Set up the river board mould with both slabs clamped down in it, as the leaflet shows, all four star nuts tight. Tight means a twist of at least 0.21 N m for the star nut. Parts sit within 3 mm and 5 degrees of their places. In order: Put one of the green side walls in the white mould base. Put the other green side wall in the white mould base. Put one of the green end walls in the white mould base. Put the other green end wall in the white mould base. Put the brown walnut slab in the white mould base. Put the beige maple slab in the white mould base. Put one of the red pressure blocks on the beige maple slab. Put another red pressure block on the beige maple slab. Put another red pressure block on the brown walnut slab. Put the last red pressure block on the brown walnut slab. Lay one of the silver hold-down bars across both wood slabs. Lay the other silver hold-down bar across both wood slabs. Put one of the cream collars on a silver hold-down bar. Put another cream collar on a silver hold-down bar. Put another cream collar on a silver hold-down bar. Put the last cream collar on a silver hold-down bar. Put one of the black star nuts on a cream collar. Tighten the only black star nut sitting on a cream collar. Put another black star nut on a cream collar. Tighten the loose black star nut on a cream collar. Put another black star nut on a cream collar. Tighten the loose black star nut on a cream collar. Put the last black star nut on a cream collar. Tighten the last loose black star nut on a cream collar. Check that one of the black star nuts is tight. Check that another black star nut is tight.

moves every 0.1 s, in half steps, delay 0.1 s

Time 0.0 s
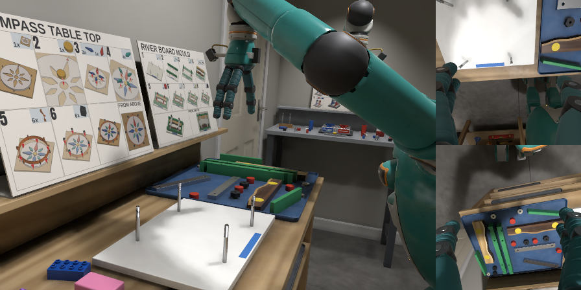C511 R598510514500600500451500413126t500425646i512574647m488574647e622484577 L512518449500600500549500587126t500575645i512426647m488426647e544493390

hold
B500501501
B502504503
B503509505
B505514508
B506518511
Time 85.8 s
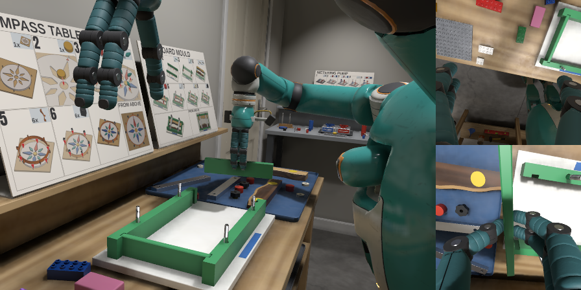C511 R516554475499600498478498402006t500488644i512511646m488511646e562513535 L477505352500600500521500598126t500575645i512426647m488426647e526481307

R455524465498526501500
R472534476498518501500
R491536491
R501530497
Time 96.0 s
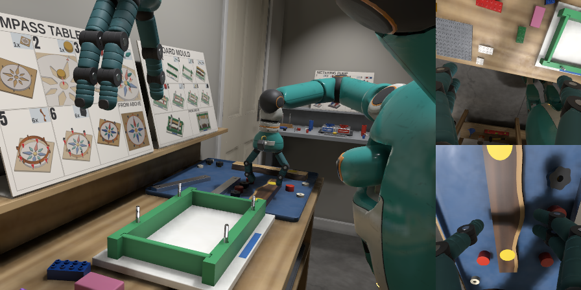C511 R540575510500600500407500537065t500458645i512540646m488540646e603505550 L477505352500600500521500598126t500575645i512426647m488426647e526481307

R500502500
hold
hold
R501504497
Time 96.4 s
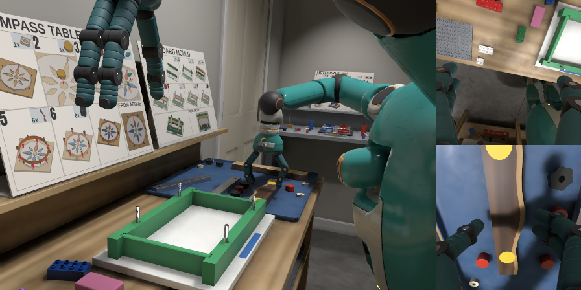C511 R540576510499600500407499537065t500458645i512540646m488540646e603505550 L477505352500600500521500598126t500575645i512426647m488426647e526481307

R501508497
R501514497
R499518498
R499520498
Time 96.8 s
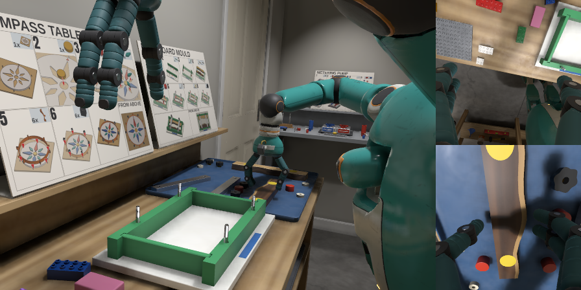C511 R541578510500600500407500537065t500458645i512540646m488540646e602506550 L477505352500600500521500598126t500575645i512426647m488426647e526481307

R500520500500502500500
R502520499
R502520499t500501500
R499516498
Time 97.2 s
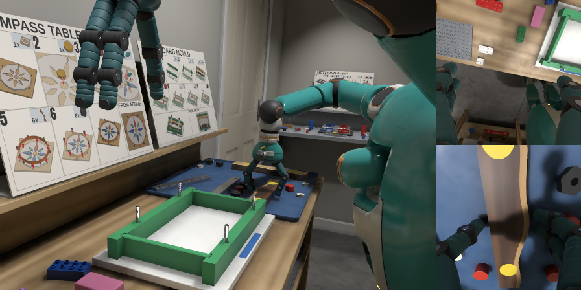C511 R541583510500600500407500537065t500458645i512540646m488540646e602508550 L477505352500600500521500598126t500575645i512426647m488426647e526481307

R499508498
R500504500
hold
R500500500
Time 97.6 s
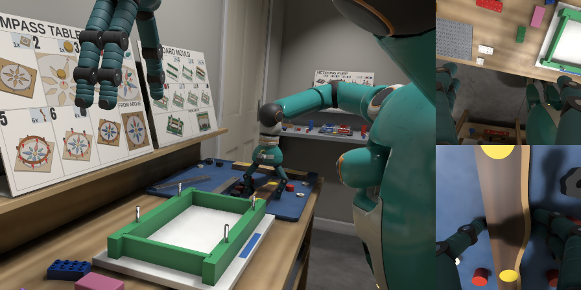C511 R540584509500600500407500537065t500459645i512540646m488540646e601510550 L477505352500600500521500598126t500575645i512426647m488426647e526481307

Rt500504500i500496500m500496500
Rt500505500i500495500m500495500
Rt500505500
Rt500505500i500495500m500495500
Rt500505500i500495500m500495500
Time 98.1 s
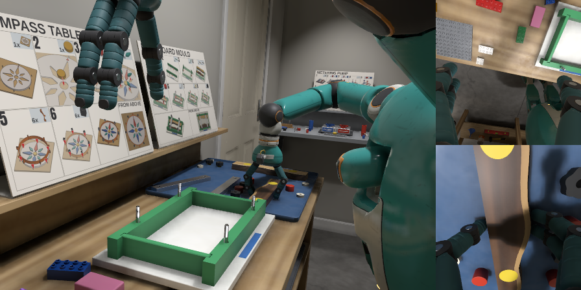C511 R540584509500600500407500537056t500463646i512536646m488537646e601510550 L477505352500600500521500598126t500575645i512426647m488426647e526481307

Rt500505500i500495500m500495500
Rt500506499
Rt500520494i500486497m500486497
Rt500532489i500476494m500476494
Rt500535486i500472492m500472492
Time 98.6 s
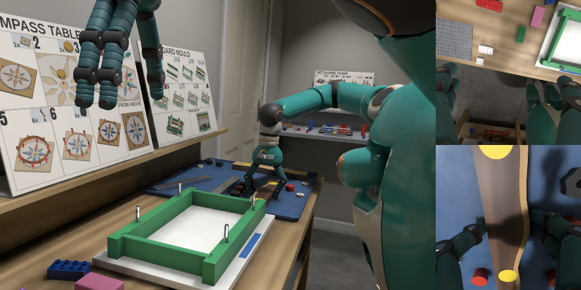C511 R540584509500600500407500537050t500467645i512534646m488534646e601510550 L477505352500600500521500598126t500575645i512426647m488426647e526481307

Rt500535486i500471492m500471492
R500498500
R500492500
R500482500
R500466500
